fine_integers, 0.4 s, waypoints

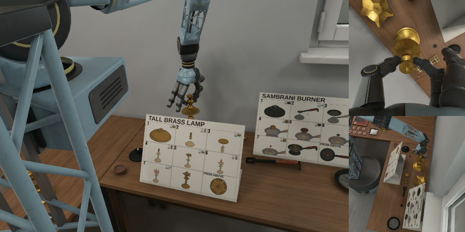R 834 -117 231, 0 0 -100, -74 67 0, 29, tips 0 -27 175, 30 95 176, 0 25 177, -30 105 172. Camera -279 -336 805, 83 23 -50, 22 -97 -7
83427,-11661,23099,12695,-28700,4,2907,0,-2749,17525,3034,9508,17597,0,2488,17716,-3034,10523,17209

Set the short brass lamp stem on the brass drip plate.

83450,-11591,22724,13088,-28511,-15,1446,0,-713,16775,3034,9475,17611,0,-476,16457,-3034,10809,17013
